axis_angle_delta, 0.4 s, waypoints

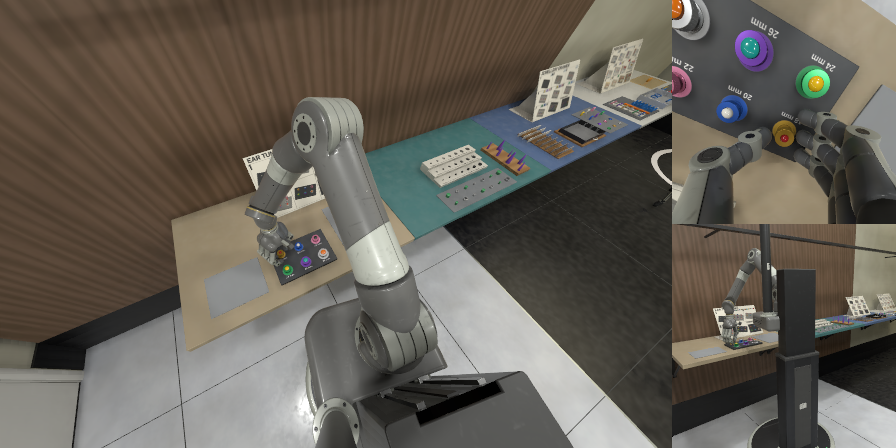R 496 237 45, 0 0 -100, -57 82 0, 32, tips 0 -29 176, 30 27 178, 0 27 178, -30 26 178. Base. Camera 10 136 871, 55 -16 -82, -28 -96 0

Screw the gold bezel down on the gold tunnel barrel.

position: 0.1 0.0 0.0; rotation: 0.00 0.00 1.00 26.3; gripper: 0.9; thumb: 0.0 0.7 0.0; index: 0.0 -0.5 0.0; middle: 0.0 -0.8 0.0; ring: 0.0 -0.5 0.0
